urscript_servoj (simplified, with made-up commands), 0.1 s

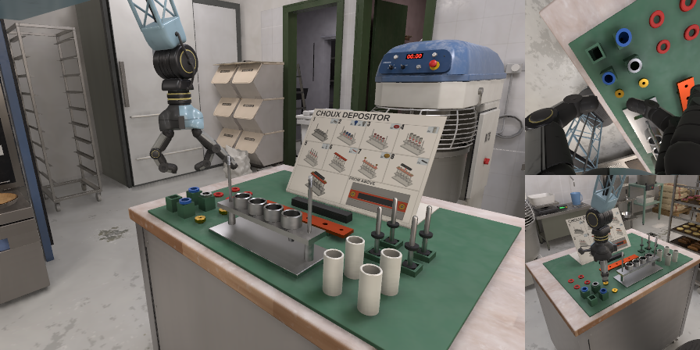R joints -54 63 -19 101 43 25 45, 558 405 1042, -1 -1 -100, 76 -65 0, 43, tips 0 -34 158, 30 125 157, 0 32 160, -30 125 157. Torso joints 895. Camera -15 -260 1277, 78 56 -28, 58 -82 -2
servoj([-0.9415, 1.0970, -0.3301, 1.7563, 0.7476, 0.4305, 0.7913])
rq_move(183)
set_thumb([0.000, -0.034, 0.158])
set_index([0.030, 0.125, 0.157])
set_middle([0.000, 0.032, 0.160])
set_ring([-0.030, 0.125, 0.157])
set_torso([0.895])

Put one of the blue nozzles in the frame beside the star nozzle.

servoj([-0.9168, 1.1782, -0.2837, 1.7004, 0.7703, 0.3736, 0.7810])
rq_move(184)
set_index([0.030, 0.126, 0.156])
